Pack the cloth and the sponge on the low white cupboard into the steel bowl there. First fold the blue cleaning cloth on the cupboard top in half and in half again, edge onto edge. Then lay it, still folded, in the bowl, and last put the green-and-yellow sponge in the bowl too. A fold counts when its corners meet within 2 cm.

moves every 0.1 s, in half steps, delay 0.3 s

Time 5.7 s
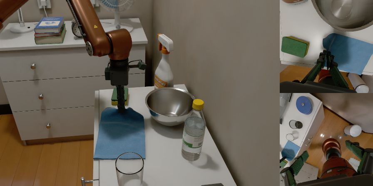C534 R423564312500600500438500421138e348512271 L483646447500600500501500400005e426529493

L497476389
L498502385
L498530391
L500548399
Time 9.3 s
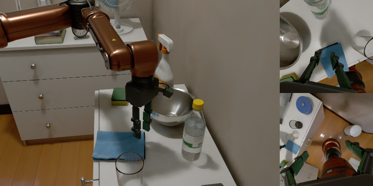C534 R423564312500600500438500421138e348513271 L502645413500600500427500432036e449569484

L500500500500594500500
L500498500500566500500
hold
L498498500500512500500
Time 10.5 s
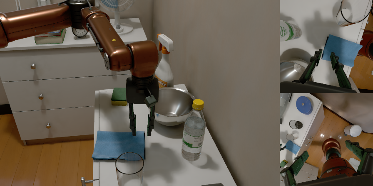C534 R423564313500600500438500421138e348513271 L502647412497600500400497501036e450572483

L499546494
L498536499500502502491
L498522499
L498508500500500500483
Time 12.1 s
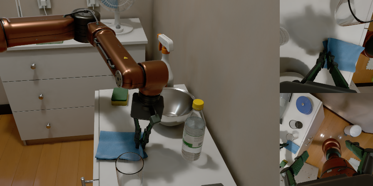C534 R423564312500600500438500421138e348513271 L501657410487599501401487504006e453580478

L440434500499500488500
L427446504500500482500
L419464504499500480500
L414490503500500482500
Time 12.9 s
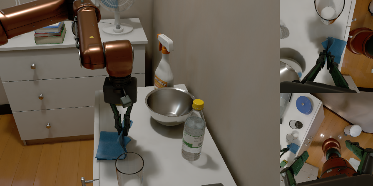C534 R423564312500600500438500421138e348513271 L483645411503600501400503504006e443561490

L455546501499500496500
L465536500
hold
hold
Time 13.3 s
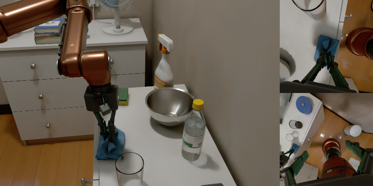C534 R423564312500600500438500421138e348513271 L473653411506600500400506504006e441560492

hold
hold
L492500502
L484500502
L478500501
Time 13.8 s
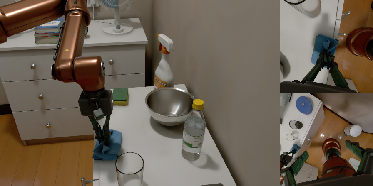C534 R423564312500600500438500421138e348513271 L470655411507600500400507504006e441561493

L477500500500500500508
L482500500
L487498499500500500512
L492494500
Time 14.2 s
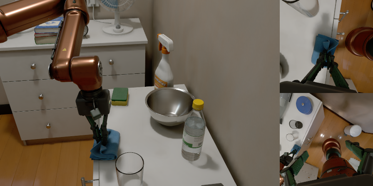C534 R423564312500600500438500421138e348513271 L467655411507600500400507504010e440560493

L492490500500500500508
L492482500
L490474500500500500515
L492460500
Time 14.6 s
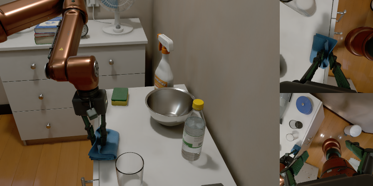C534 R423564312500600500438500421138e348513271 L465655411507600500400507504026e440559493

L496452499500500500527
L510450498500500502500
L523458494501500506528
L533470492500498508500
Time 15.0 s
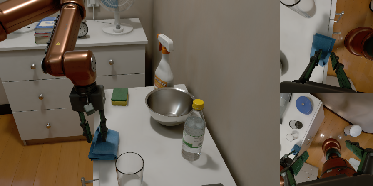C534 R423564312500600500438500421138e348513271 L464649411507600500400507504046e438553493

L535484491500498508525
L533492492500498508500
L529498493
L519500495501500504500
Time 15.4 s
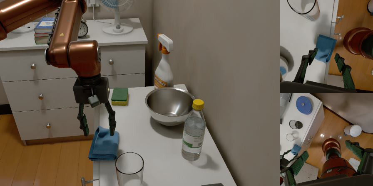C534 R423564312500600500438500421138e348513271 L469643410503600500400503503081e439553493

L510500498500500502500
hold
hold
hold
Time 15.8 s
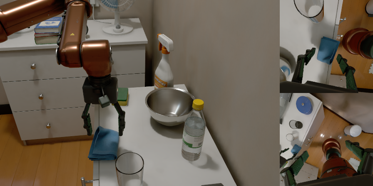C534 R423564312500600500438500421138e348513271 L473643409500600500400500503088e441558491

hold
L494528500500500500511
L490554500500500500516
L487574499e510540498
L490574500e509538496
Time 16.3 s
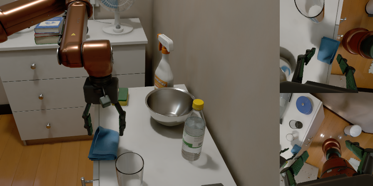C534 R423564312500600500438500421138e348513271 L473644409500600500400500503089e442558491

L494566500
L496554499500500498487
L498532499
L500512500500500500474
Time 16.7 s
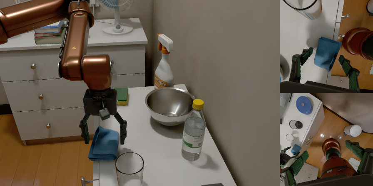C534 R423564312500600500438500421138e348512271 L471656409500600500400500503104e443565491

L500496500
L500492500500500500490
L498494500500500500490
L498494500500500500490
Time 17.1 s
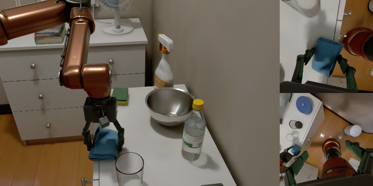C534 R423564312500600500438500421138e348512271 L471660409500600500400500503082e444568490

L498494500500500500490
L500494500500500500490
L500496500500500500490
L500496500500500500490
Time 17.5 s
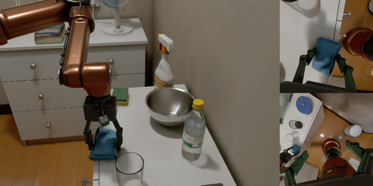C534 R423564312500600500438500421138e348512271 L471659409500600500400500503080e444567491

L500496500500500500490
L500496500500500500490
L500496500500500500490
L500494500500500500490
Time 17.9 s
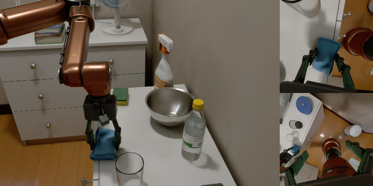C534 R423564312500600500438500421138e348512271 L471658409500600500400500503066e443566491

L500482502500500500490
L502468501500500500490
L505448503500500500490
L505434503500500500490
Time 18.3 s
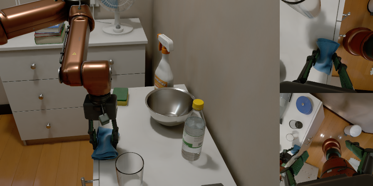C534 R423564312500600500438500421138e348512271 L471657409500600500400500503046e443565491

L507426504500500500490
L505432505500500500490
L503454503
L500476502
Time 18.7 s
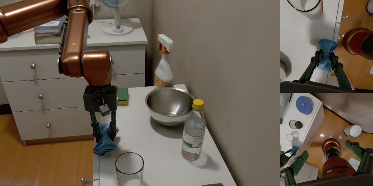C534 R423564312500600500438500421138e348512271 L472647410500600500400500503030e442558491

hold
hold
hold
L515478519500490500500
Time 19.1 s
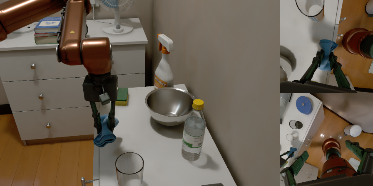C534 R423564312500600500438500421138e348512271 L472641410500600500400500503025e440554492

L533456541500478500500
L553442565500466500500
L563442579500458500500
L572454589500456500500
L579466594502454500500
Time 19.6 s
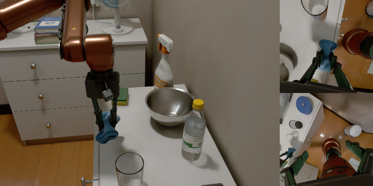C534 R423564312500600500438500421138e348512271 L476637414500600500400500495025e437547493

L589480591502456500500
L597488585502456500500
L604494571500456500500
L609498555500454500500
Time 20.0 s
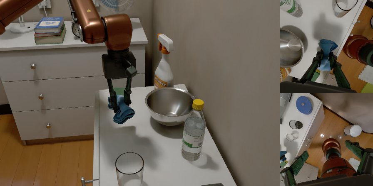C534 R423564312500600500438500421138e348512271 L488630429500600500405500469024e431537494

L615500541501454498500
L621504532501454498500
L617512524501456498500
L608524518502458500500
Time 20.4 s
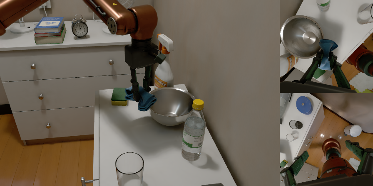C534 R423564313500600500438500421138e348512271 L507629441499600499416499446024e437547493

L581544513504468499500
L558562508
L532578504503492497500
L516584500
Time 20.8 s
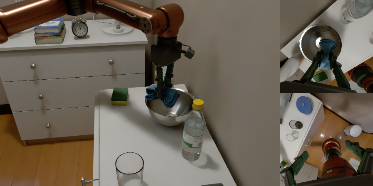C534 R423564313500600500438500421138e348512271 L526631446499600499433498426024e447565486

L504580499e501528498
L500568498
L500542498
hold
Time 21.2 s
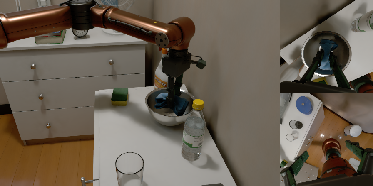C534 R423564313500600500438500421138e348512271 L532644447499600500437499422024e450573482

hold
hold
hold
hold
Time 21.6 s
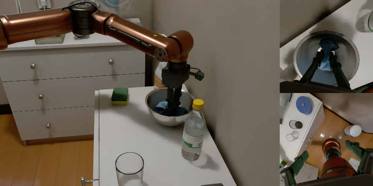C534 R423564312500600500438500421138e348513271 L532651447500600501437500422024e450574482

L500498500500500500515
L500496500500500500529
L500494500
L498490500500500500535
L498484500
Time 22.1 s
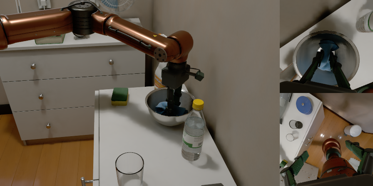C534 R423564312500600500438500421138e348513271 L532651447500600501437500423031e450574482

L498474500500500498531
L500458500
L498440500
L494416501
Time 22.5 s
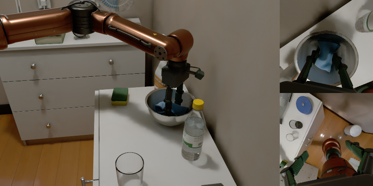C534 R423564313500600500438500421138e348513271 L532649447500600500437500423063e450573483

L486402501499502502500
L463408507500512502500
L437430514500526502500
L410462520500536500500
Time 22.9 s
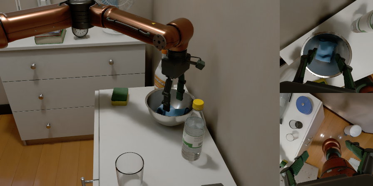C534 R423564312500600500438500421138e348513271 L531637447501600500437501423077e449568484

L393484525500542500500
L385498527499546502500
L385500533499546502500
L389500544499546502500e419362496
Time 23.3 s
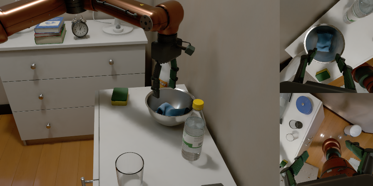C534 R423564313500600500438500421138e348513271 L518628450501600500424501435077e439552492

L395500557499544502507e417376490
L401496574499542502500
L409496591500540502512
L418504601500540502500
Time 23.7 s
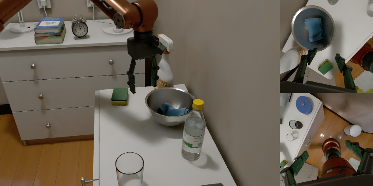C534 R423564312500600500438500421138e348513271 L500628456501600500409501459078e425527493

L429518602500540502500
L443546586500540502500
L460570564500540502500
L476578537500534502500
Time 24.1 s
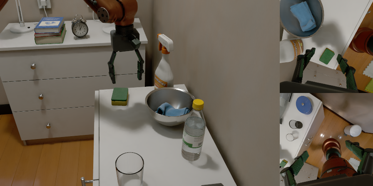C534 R423564312500600500438500421138e348512271 L485629473501600500402501482090e412514491

L488568517500526502500
L495544505
L499520502502506500500
hold
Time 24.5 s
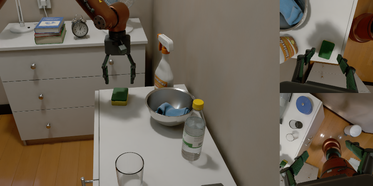C534 R423564313500600500438500421138e348512271 L480641481500600499400500503090e413516493

hold
hold
L501518506500500500497
L502538510
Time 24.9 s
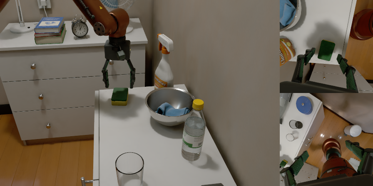C534 R423564312500600500438500421138e348512271 L480643481500600500400500505090e414518493

L500554510
L500560506
L499556502
L500546500500500498485
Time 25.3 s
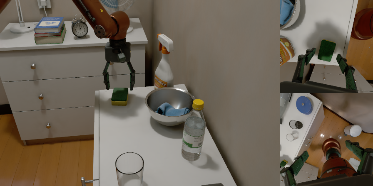C534 R423564312500600500438500421138e348512271 L480648483500600500400500505087e417520494

L500528500
L500512500500500498473
hold
L498496500502500500477
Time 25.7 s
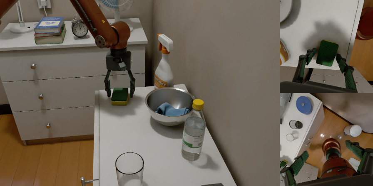C534 R423564312500600500438500421138e348512271 L480657483500600500400500505076e421525494

hold
L500496500500500500500
hold
L500492500
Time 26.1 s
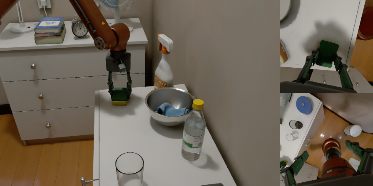C534 R423564312500600500438500421138e348512271 L480657483500600500400500505049e421525494

L501472498
L505446495500500500497
L507422494
L509414494
